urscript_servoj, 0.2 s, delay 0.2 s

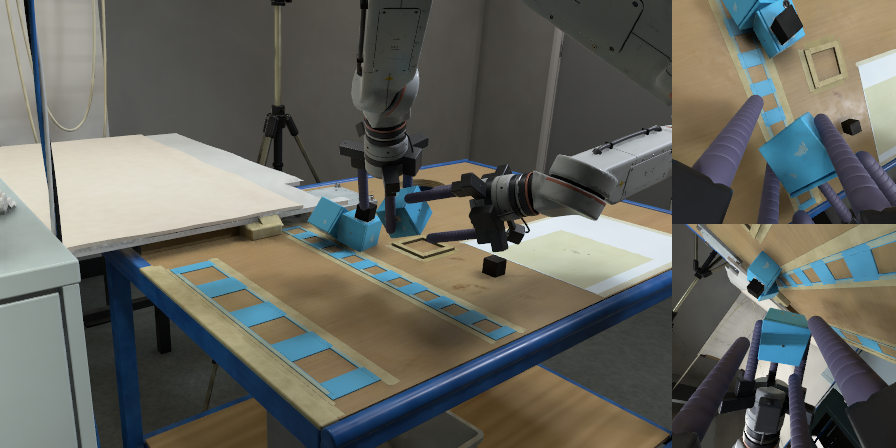R joints 75 31 83 121 -27 90 158, 640 42 141, 91 24 -33, -34 -2 -94, 80. L joints 128 17 31 91 138 34 17, 712 64 124, 27 -33 -90, -12 -94 31, 71. Torso joints 656. Camera -26 756 435, 74 -59 -32, -61 -79 3
servoj([1.3054, 0.5412, 1.4564, 2.1070, -0.4714, 1.5769, 2.7572]) # right
rq_move(79) # right
servoj([2.2295, 0.2896, 0.5440, 1.5855, 2.4128, 0.5891, 0.2928]) # left
rq_move(100) # left
set_torso([0.656])

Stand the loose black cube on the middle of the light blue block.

servoj([1.3799, 0.6480, 1.4052, 2.2639, -0.3691, 1.6207, 2.5882]) # right
servoj([2.2113, 0.1296, 0.5424, 1.4743, 2.3581, 0.6268, 0.3072]) # left
rq_move(134) # left
